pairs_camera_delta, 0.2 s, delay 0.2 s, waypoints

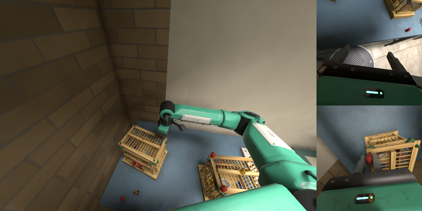R 43 180 641, 0 76 65, -43 58 -69, 21. L -26 570 446, 60 26 75, 75 13 -65, 110. Base. Head -10 40. Camera 811, 0 -76 -65

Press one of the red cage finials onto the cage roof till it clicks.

R: position x=+0 y=+6 z=+5 rotation rx=+0.0 ry=+0.0 rz=+0.0 grip=-21 | L: position x=+0 y=+0 z=+0 rotation rx=-0.2 ry=-0.4 rz=-0.1 | base forward=+0 left=+0 turn_left=+0.0 | head pan=+0.0 tilt=+0.6
